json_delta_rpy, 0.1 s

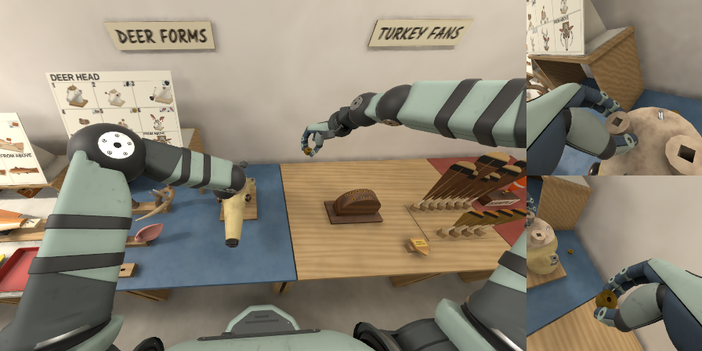R 555 -172 386, -7 16 -98, 92 40 0, 19, tips 12 23 105, 20 55 105, 5 54 105, -8 36 47. L 582 123 233, 49 -22 -85, -52 -85 -8, 26, tips 15 -19 104, 20 -56 105, 5 -59 105, -8 -37 46. Base. Head -3 48. Camera 134 -5 749, 66 -4 -75, -5 -100 0

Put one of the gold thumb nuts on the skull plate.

{"right": {"grip": 0.05}, "left": {"grip": 0.41, "thumb": {"thumb_x": -0.4, "thumb_y": 3.6, "thumb_z": 0.4}, "index": {"index_x": 0.2, "index_y": -4.2, "index_z": 0.1}, "middle": {"middle_x": 0.0, "middle_y": -3.6, "middle_z": 0.0}, "ring": {"ring_x": 0.0, "ring_y": 0.5, "ring_z": 1.0}}}
